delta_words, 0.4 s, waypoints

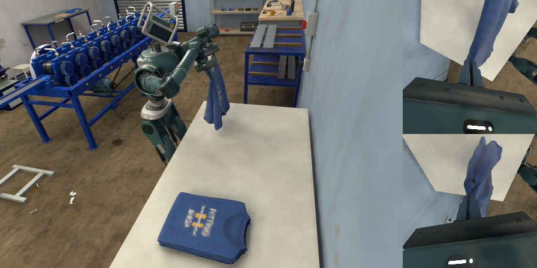R 17 612 1428, 36 90 22, -93 34 12, 4. L 50 614 1628, 33 93 -14, -93 35 12, 4. Base. Camera 1817, -4 58 81, 100 7 0

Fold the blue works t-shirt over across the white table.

R right 25 up 1 away 13 ccw 11 tipright 1 close 4 L left 15 away 15 ccw 11 close 4 B500500500
